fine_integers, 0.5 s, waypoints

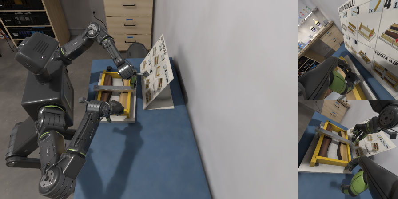R 320 -180 125, 0 0 -100, 65 76 0, 49, tips 15 15 125, 24 79 125, 7 79 125, -10 40 66, -21 39 59. L 461 29 123, 0 0 -100, -34 -94 0, 30, tips 15 -25 125, 24 -69 126, 6 -70 125, -10 -43 56, -22 -42 51. Base. Camera 334 -766 946, 18 61 -77, 97 -24 4
31966,-18003,12524,-10952,-29424,1,4863,1541,1493,12451,2367,7861,12507,676,7852,12498,-977,4006,6614,-2086,3918,5941,46085,2861,12268,30938,-5401,44,2962,1460,-2508,12452,2354,-6941,12559,576,-7000,12517,-986,-4311,5603,-2175,-4175,5081,0,0,0

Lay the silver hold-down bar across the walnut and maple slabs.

31969,-18002,12523,-10952,-29424,2,4861,1548,1502,12453,2344,7903,12485,679,7841,12499,-981,4004,6616,-2063,3921,5953,46088,2892,11942,30939,-5400,48,1507,1664,-4221,12041,2254,-6007,12350,548,-6271,12290,-1003,-4296,5582,-2138,-4176,5075,1,5,0
